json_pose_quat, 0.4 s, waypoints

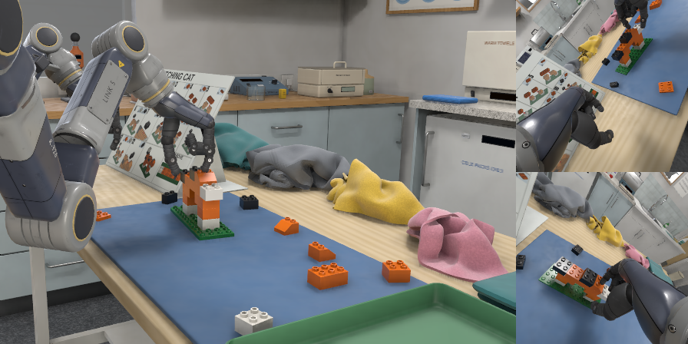R 453 94 125, 3 1 -100, 99 -13 3, 23, tips 15 20 124, 15 73 125, 6 44 74, -10 40 66, -21 39 59. L 376 391 123, 1 0 -100, -86 51 -1, 25, tips 15 -19 124, 15 -75 125, 6 -44 74, -10 -40 66, -21 -39 59. Base. Camera 44 -829 338, 50 84 -22, 86 -51 2
{"right": {"position": [0.453, 0.094, 0.125], "rotation": [0.007, 0.753, 0.658, 0.017], "gripper": 0.023, "thumb": [0.015, 0.020, 0.124], "index": [0.015, 0.073, 0.125], "middle": [0.006, 0.044, 0.074], "ring": [-0.010, 0.040, 0.066], "little": [-0.021, 0.039, 0.059]}, "left": {"position": [0.376, 0.391, 0.123], "rotation": [0.001, -0.497, 0.868, -0.003], "gripper": 0.025, "thumb": [0.015, -0.019, 0.124], "index": [0.015, -0.075, 0.125], "middle": [0.006, -0.044, 0.074], "ring": [-0.010, -0.040, 0.066], "little": [-0.021, -0.039, 0.059]}, "base": [0.000, 0.000, 0.000]}

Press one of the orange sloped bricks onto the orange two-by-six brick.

{"right": {"position": [0.451, 0.093, 0.120], "rotation": [-0.002, 0.751, 0.660, -0.001], "gripper": 0.024, "index": [0.016, 0.074, 0.126]}, "left": {"position": [0.377, 0.391, 0.122], "rotation": [0.000, -0.497, 0.868, -0.003], "thumb": [0.016, -0.019, 0.124]}}
